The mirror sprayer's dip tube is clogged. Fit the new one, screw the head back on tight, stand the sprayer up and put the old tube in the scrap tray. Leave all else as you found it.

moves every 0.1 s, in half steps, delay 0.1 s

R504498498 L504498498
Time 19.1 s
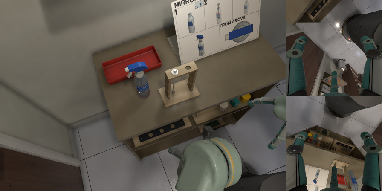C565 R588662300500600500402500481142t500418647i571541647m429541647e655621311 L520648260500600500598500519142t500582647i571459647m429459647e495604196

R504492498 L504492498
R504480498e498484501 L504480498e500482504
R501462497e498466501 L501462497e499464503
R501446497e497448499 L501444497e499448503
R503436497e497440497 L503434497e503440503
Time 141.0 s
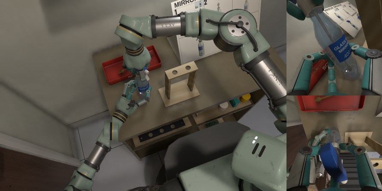C565 R481669354500600500593500463028t500476646i519512646m483511645e551610346 L477697356548500588588500452040t500549646i507484640m492484639e421692240

R502498499500608500500m522484486
R504498498500610500500e495518504
R504498498500610500500
R503498497500610500500
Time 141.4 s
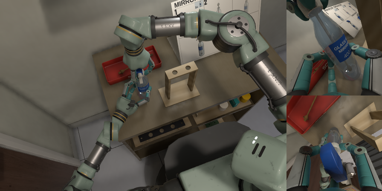C565 R481669354500600500551500414028t500476646i518512646m483511646e551612346 L477697356548500588588500452040t500549646i507484640m492484639e421692240

R501498497500608500500 Li488519488
R501500497500608500500
R501500497500608500500
R502500499500608500500
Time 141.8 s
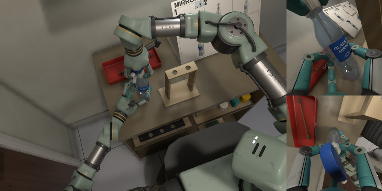C565 R480669354500600500489500401028t500476646i518512646m483510646e551613347 L477697356548500588588500452040t500549646i507484640m492484639e421692240

R502500499500608500500
R502500499500608500500i475482483
R502500499500608500500t500523489i473481482m524483484
R502500499500608500500t500526487i470479478m527482481
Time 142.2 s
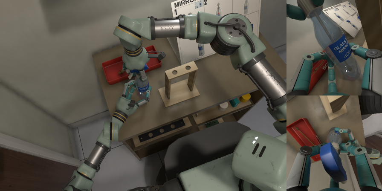C565 R480669354500600500437500422028t500476646i518512646m483510646e551614347 L477697356548500588588500452040t500549646i507484640m492484639e421692240

R503500501498608501500t500528484i467478474m530480477
R504500500498608501500t500529484i466477473m531479476
R504500500500606500500
R504500498500592500500e494522502
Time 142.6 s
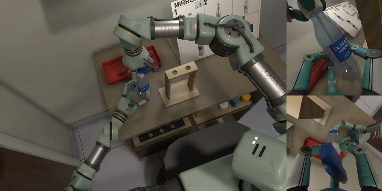C565 R480670355500600500401500484027t500477646i518512646m483510645e550617347 L477697356548500588588500452040t500549646i507484639m492484639e421691240

R504500498500570500500
R501500497500542500500
hold
hold
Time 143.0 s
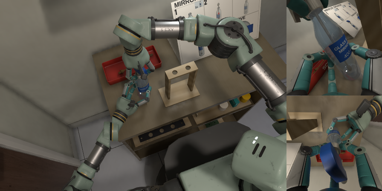C565 R480670355500600500403500523027t500476646i518512646m483510645e550619348 L477697356548500588588500452040t500549646i507484639m492484639e421691240

hold
R504498498t500523489i473481482m524483484
Rt500508497i490493496m509494496
R506496498t500499500i501500500m499500500
Rt500498500i501501500m498501500
Rt500497500i502501500m498501500
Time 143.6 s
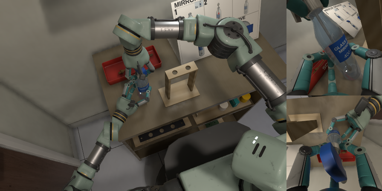C565 R480670355500600500403500524030t500475646i519512647m482511646e550619348 L477697356548500588588500452040t500549646i507484639m492484639e421691240

R503498497t500496500i503502500m497501500
Rt500488500i513506500m486507500
Rt500480500i519510499m476513499
Rt500475500i523512500m475514500
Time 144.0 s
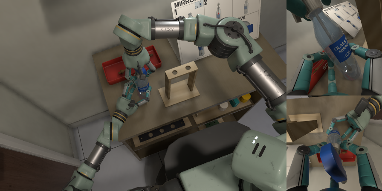C565 R480670355500600500403500524041t500469646i524515647m477513646e550619348 L477697356548500588588500452040t500549646i507484639m492484639e421692240

Rt500473500i524513500m476514500
Rt500478500i521512500m481511500
Rt500487500
hold
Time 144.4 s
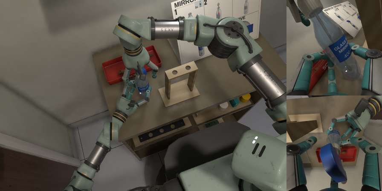C565 R480670355500600500403500524110t500435647i554531647m446531647e550619348 L477697356548500588588500452040t500549646i507484639m492484639e421692240

hold
hold
hold
R504492500500486500500
R504486500500466500500
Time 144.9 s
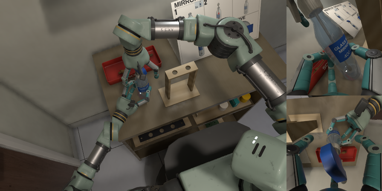C565 R480670355500600500403500524118t500433647i558533646m443533646e550619348 L477697356548500588588500452040t500549646i507484639m492484639e421692240

R504486500501430502500
R504490498501402502500
R504494498501382502500
R504496498500376500500
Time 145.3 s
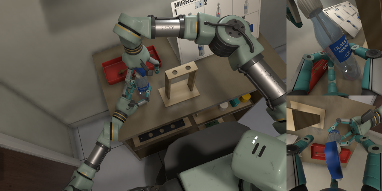C565 R480668355500600500402500481118t500433647i558534646m442533646e551616347 L477697356548500588588500452040t500549646i507484639m492484639e421692240

R504498498500374500500
R504500498500374500500
R504498498500372500500
R504498498500372500500
